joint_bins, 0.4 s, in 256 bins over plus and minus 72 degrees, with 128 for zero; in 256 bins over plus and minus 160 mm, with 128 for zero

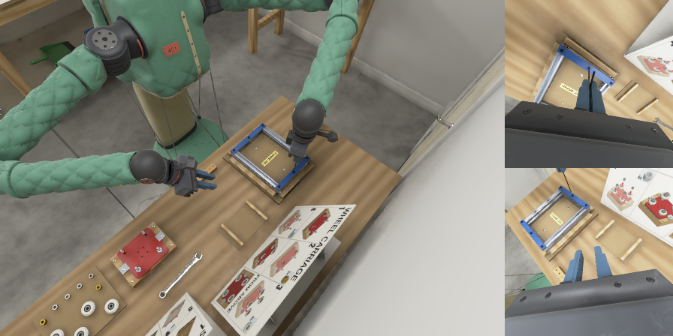R joints 71 80 -65 127 99 -53 -11, 661 -326 170, 41 58 -70, 81 -58 0, 22. L joints 106 19 -102 91 -75 83 90, 795 -68 157, 0 0 -100, 36 -93 0, 2. Torso joints 591. Base. Camera 1018 -549 974, -32 37 -87, 74 67 2

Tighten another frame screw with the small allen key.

128 128 128 128 128 128 128 51 127 128 127 128 127 127 128 0 128 128 128 128
